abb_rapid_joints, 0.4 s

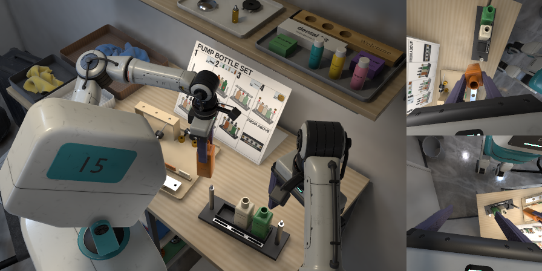R joints 141 33 -100 80 130 -115 52, 396 -195 470, 0 0 -100, 0 100 0, 128. L joints 121 45 -108 100 -68 91 2, 450 222 248, 0 0 -100, -77 -64 0, 45. Torso joints 376. Base. Camera 16 -464 1226, 35 57 -74, 84 -54 -1
T_ROB_R: MoveAbsJ [141.4,33.4,-99.7,80.1,130.5,-115.2,52.4], vmax, fine, tool0;
T_ROB_R: g_MoveTo 128.0;
T_ROB_L: MoveAbsJ [120.9,45.0,-107.9,100.4,-68.2,91.2,2.1], vmax, fine, tool0;
T_ROB_L: g_MoveTo 45.4;
Set_torso [375.8];
Set_base [0.0,0.0,0.0];

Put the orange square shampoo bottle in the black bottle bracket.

T_ROB_R: MoveAbsJ [141.4,33.3,-99.7,80.1,130.5,-115.2,52.5], vmax, fine, tool0;
T_ROB_L: MoveAbsJ [117.9,32.8,-102.9,94.5,-66.4,90.8,-5.4], vmax, fine, tool0;
T_ROB_L: g_MoveTo 35.9;
